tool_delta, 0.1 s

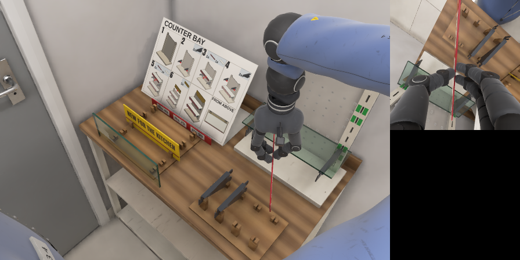R 205 713 549, 8 100 2, -98 8 19, 0, tips 0 -10 175, 15 9 177, -15 9 177. Camera 934, 0 75 66, 100 0 0

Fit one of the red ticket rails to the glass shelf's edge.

R498500496499501519500t500517491i500485493m500485493
